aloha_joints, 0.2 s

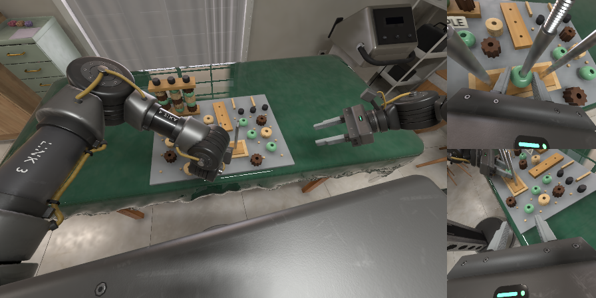R joints 100 102 -105 128 -46 25 -121, 357 -391 174, 33 69 -65, 90 -43 0, 54. L joints 90 -13 -118 112 -73 -60 12, 464 -92 63, 68 -35 -64, -46 -89 0, 42. Torso joints 674. Camera 118 -17 591, 52 -13 -84, -24 -97 0
[1.565, -0.235, -2.055, 1.953, -1.276, -1.044, 0.201, 0.38, 1.749, 1.780, -1.825, 2.236, -0.807, 0.432, -2.104, 0.49, 0.674]

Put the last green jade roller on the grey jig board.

[1.653, -0.254, -2.036, 1.999, -1.309, -0.975, 0.282, 0.36, 1.752, 1.781, -1.820, 2.237, -0.812, 0.435, -2.100, 0.49, 0.672]
